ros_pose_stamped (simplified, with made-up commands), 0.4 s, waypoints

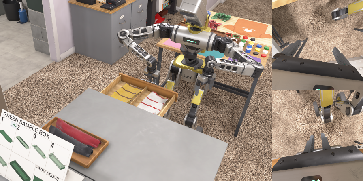R 226 -209 754, -24 2 -97, 6 100 1, 24. L 385 196 926, 0 0 -100, -86 50 0, 110. Base. Camera 1868 387 1952, -74 -33 -59, -44 90 5
right_pose: {position: {x: 0.2257, y: -0.2093, z: 0.7545}, orientation: {x: -0.030, y: -0.992, z: -0.008, w: 0.122}}
right_gripper: {position: 0.0239}
left_pose: {position: {x: 0.3853, y: 0.1955, z: 0.9258}, orientation: {x: 0.499, y: -0.867, z: 0.001, w: 0.001}}
left_gripper: {position: 0.1097}
base: {forward: 0.0000, left: 0.0000, turn_left: 0.000}

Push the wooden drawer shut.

right_pose: {position: {x: 0.2616, y: -0.2125, z: 0.7528}, orientation: {x: -0.030, y: -0.994, z: -0.006, w: 0.102}}
base: {forward: 0.0002, left: 0.0000, turn_left: 0.000}
